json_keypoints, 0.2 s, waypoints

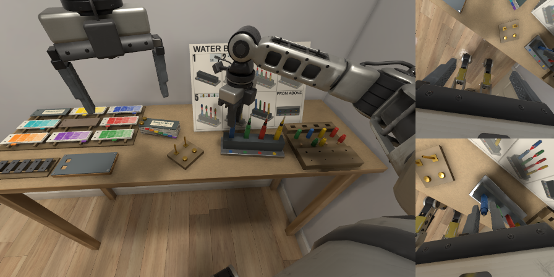R 451 -271 121, 0 0 -100, 45 -89 0, 22. L 403 -16 292, 0 0 -100, 0 -100 0, 110. Camera 114 -33 447, 65 -29 -71, -41 -91 0
{"right": {"points": [451.0, -271.5, 240.8, 441.5, -252.7, 120.8, 460.3, -290.0, 120.7]}, "left": {"points": [403.0, -15.5, 412.1, 403.1, -80.5, 292.1, 403.0, 49.5, 292.1]}}

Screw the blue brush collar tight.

{"right": {"points": [451.2, -271.4, 240.9, 434.0, -259.3, 120.9, 468.1, -283.4, 120.9]}, "left": {"points": [403.0, -15.6, 412.2, 403.1, -80.6, 292.2, 402.9, 49.4, 292.2]}}
